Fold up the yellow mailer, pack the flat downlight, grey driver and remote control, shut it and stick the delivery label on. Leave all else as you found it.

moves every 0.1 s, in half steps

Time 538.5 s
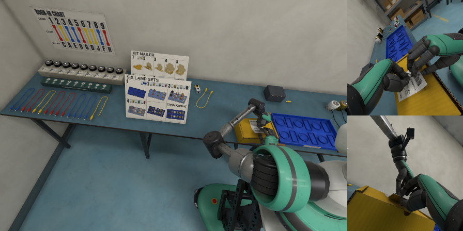C554 R644711375503539592512409539015t515532624i521561625m504562626r487562622l472564609e715695286 L644712387500600500400500499000t514454623i521449626m505451625r488449622l472447609e557676337

hold
hold
L500502500
Rt500499500 L500506500
L500510500
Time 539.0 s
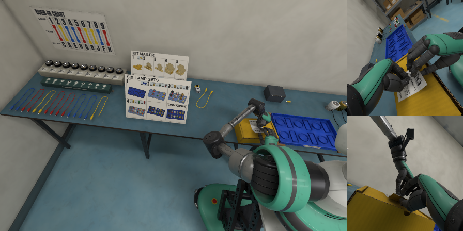C554 R644711375503539592512409539015t515532624i521561625m504562626r487562622l472564609e715695286 L645713387500600500400500499000t514454623i521449626m505451625r488449622l472447609e557676337

L500510500
L500510500
L500510500
L500512500
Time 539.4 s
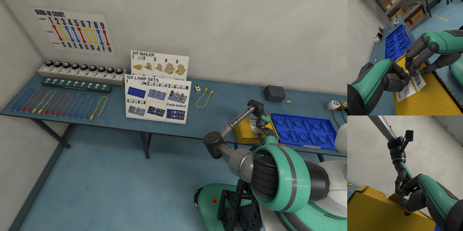C554 R644711375503539592512409539016t515531624i521561625m504562626r487562622l472564609e715695286 L645714387501600500400501499000t514454623i521450625m505451625r488449622l472447609e557677336

Rt501501500
L498510500
Rt501502500
L498512500
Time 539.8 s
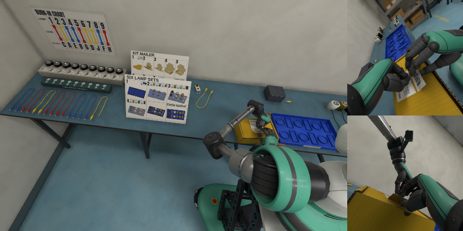C554 R644711375503539592512409539016t515531625i521561625m504562626r487562622l472564609e715695286 L645714387501600500400501499000t514454623i521450625m505451625r488449622l472447609e557677336

hold
L498510502
L499510506
L499512510
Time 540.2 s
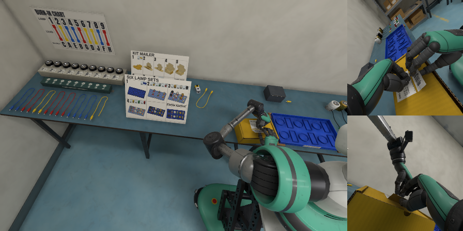C554 R644711375503539592512409539016t515531625i521561625m504562626r487562622l472564609e715695286 L645714387501600500400501499000t514454623i522450625m505451625r488449622l472447609e557677336

Rt501502499 L497510514
L498510516
Rt500501500 L497510514
Rt499499500 L497510514
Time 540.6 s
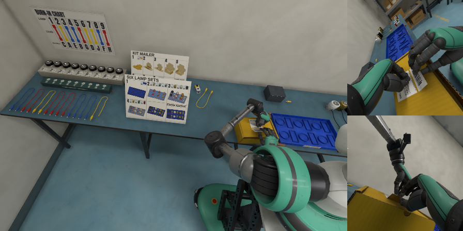C554 R644711375503539592512409539014t516533624i521561625m504562626r487562622l472564609e715695286 L645715389501600500400501499000t514454623i522450625m505451625r488449622l472447609e559676337

L497510514
L497512514
L497512514
L498512516
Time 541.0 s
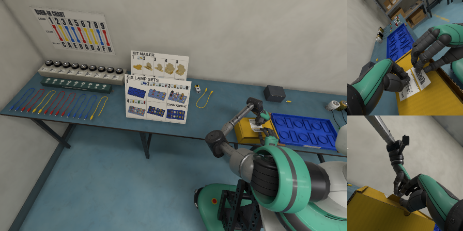C554 R644711375503539592512409538015t515532624i521561625m504562626r487562622l472564609e715695286 L645714392501600500400501499000t514454623i522450625m505451625r488449622l472447609e560676338

L496512517
L496512517
L497512514
L497512514
